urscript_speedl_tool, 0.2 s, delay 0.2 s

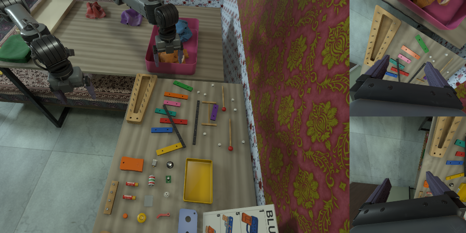R -355 573 463, 0 100 0, 98 0 21, 94. L -30 609 696, 0 100 0, 98 0 21, 94. Base. Camera 1618, 0 84 55, 100 0 0

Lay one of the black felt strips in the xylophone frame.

speedl(in_tool([0.000, 0.000, 0.000, 0.00, 0.00, 0.00]), a=5) # right
rq_move(0) # right
speedl(in_tool([0.000, 0.000, 0.000, 0.00, 0.00, 0.00]), a=5) # left
rq_move(0) # left
set_base([0.248, -0.043, 0.30])
